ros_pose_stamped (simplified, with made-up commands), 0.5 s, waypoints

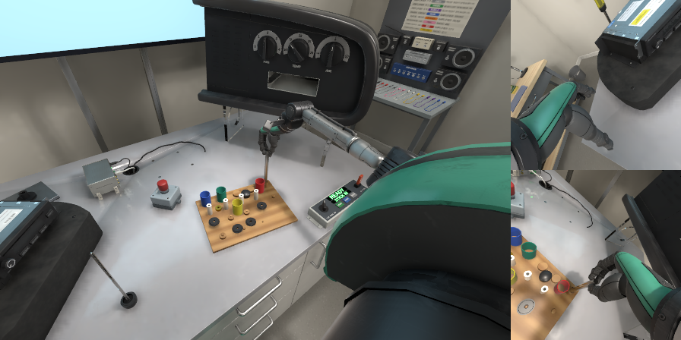R 546 -552 940, -1 0 -100, 100 -7 -1, 5, tips 16 36 125, 24 57 125, 7 56 125, -9 40 60, -21 40 54. L 449 280 947, -1 0 -100, -82 -57 1, 96, tips 15 12 123, 21 -106 124, 4 -106 125, -13 -107 122, -28 -104 102. Base. Head -42 38. Camera 81 -58 1412, 56 -53 -64, -67 -74 3
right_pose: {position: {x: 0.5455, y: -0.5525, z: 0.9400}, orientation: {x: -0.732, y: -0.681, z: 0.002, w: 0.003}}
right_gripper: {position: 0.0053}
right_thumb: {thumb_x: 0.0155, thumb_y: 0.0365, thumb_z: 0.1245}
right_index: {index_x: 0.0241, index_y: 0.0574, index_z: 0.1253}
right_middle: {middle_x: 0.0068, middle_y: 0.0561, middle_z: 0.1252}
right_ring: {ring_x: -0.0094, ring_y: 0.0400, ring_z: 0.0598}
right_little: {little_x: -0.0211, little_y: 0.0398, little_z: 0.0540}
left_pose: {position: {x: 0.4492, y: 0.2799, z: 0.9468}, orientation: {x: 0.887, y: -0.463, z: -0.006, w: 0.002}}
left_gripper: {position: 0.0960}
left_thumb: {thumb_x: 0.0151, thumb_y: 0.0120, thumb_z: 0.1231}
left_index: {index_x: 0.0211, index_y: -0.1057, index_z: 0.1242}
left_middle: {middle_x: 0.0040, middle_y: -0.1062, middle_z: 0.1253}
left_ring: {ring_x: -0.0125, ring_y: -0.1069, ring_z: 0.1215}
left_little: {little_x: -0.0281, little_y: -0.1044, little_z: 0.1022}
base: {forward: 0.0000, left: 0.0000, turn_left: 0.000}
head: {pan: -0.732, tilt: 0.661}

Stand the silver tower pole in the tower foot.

right_pose: {position: {x: 0.5455, y: -0.5455, z: 1.0075}, orientation: {x: -0.707, y: -0.707, z: 0.002, w: 0.003}}
right_gripper: {position: 0.0000}
right_thumb: {thumb_x: 0.0155, thumb_y: 0.0485, thumb_z: 0.1205}
right_index: {index_x: 0.0229, index_y: 0.0514, index_z: 0.1232}
right_middle: {middle_x: 0.0055, middle_y: 0.0490, middle_z: 0.1221}
right_ring: {ring_x: -0.0104, ring_y: 0.0417, ring_z: 0.0563}
right_little: {little_x: -0.0214, little_y: 0.0417, little_z: 0.0510}
left_pose: {position: {x: 0.4493, y: 0.2799, z: 0.9468}, orientation: {x: 0.887, y: -0.463, z: -0.006, w: 0.002}}
